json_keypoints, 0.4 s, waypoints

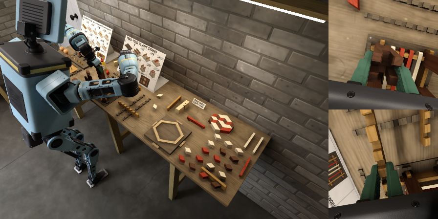R 462 -250 151, 0 0 -100, -100 -1 0, 12. L 400 14 153, 27 0 -96, 0 -100 0, 36. Base. Camera -210 -1157 1076, 50 45 -74, 66 -75 0
{"right": {"points": [462.1, -249.4, 270.7, 477.7, -249.6, 150.6, 446.0, -249.8, 150.7]}, "left": {"points": [367.4, 14.8, 269.0, 399.9, -13.5, 153.5, 399.9, 42.3, 153.4]}, "base": [0.0, 0.0, 0.000]}

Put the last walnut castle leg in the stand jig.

{"right": {"points": [462.1, -249.4, 270.8, 471.8, -249.6, 150.8, 451.8, -249.7, 150.8]}, "left": {"points": [367.1, 15.7, 264.8, 399.2, -7.7, 149.2, 399.3, 38.1, 149.1]}, "base": [0.0, -0.2, 0.000]}
